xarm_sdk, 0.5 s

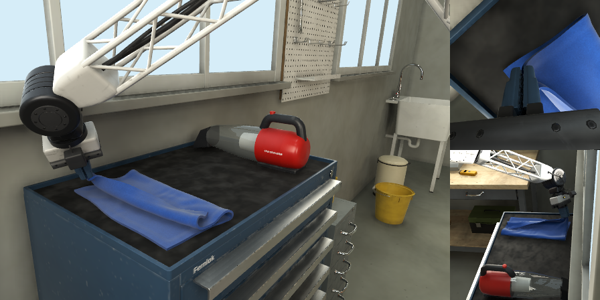R 835 407 1018, 32 -43 -85, -53 -82 22, 3. Camera 191 769 1267, 58 -77 -28, -79 -61 3
arm.set_servo_cartesian([835.1, 406.8, 1017.8, 165.5, -29.0, -25.5])
arm.set_gripper_position(24)

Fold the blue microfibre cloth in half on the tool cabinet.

arm.set_servo_cartesian([845.0, 409.2, 998.8, 165.5, -29.0, -25.5])
arm.set_gripper_position(223)
